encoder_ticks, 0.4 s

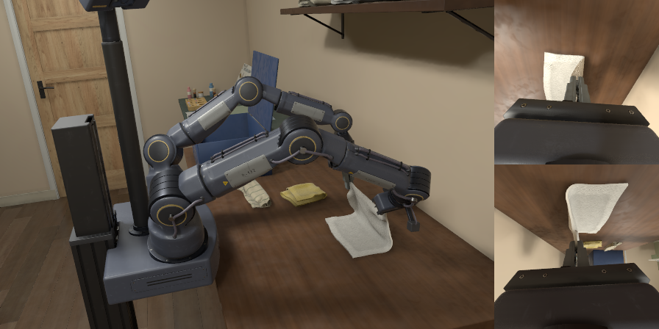R joints 7 63 -11 50 40 74 61, 653 -160 134, 6 75 -66, -100 1 -9, 3. L joints -16 64 -9 52 -9 62 105, 655 69 126, 9 -9 -99, 100 0 9, 3. Torso joints 544. Base. Camera 52 -1200 711, 19 92 -33, 97 -23 -8
2130,2768,1919,2618,2507,2893,2743,3,1864,2777,1943,2643,1951,2751,3239,3,544,0,0,2048

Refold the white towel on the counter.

2132,2728,1928,2737,2515,2800,2661,1,1855,2742,1934,2759,1940,2632,3246,0,544,0,0,2048
